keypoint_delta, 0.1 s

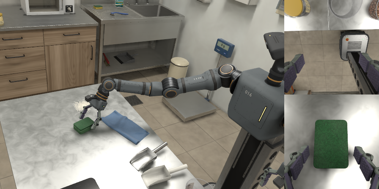R -167 874 1025, -38 83 -40, -73 -1 69, 90. L 532 661 501, 0 100 0, -53 0 85, 106. Camera 900, 7 54 84, 99 -14 0

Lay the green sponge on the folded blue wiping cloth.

R500500501471500527529501472 L500500500
